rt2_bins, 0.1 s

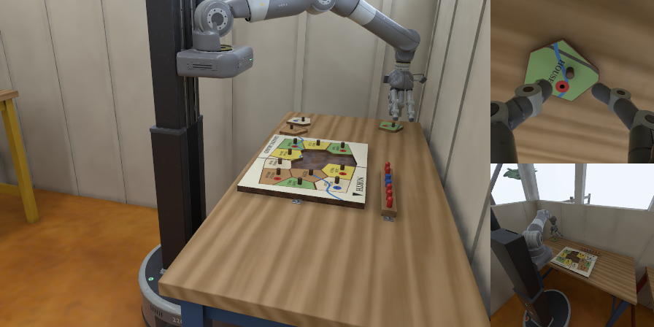R 715 350 74, -1 -1 -100, 21 -98 0, 47, tips 0 -36 176, 30 123 159, 0 34 178, -30 125 157. Base. Camera 586 -1352 517, -27 88 -39, 96 29 1

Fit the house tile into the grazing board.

0 128 128 128 128 128 128 176 128 128 128 128 128 128 128 128 128 128 128 128 128 128 128
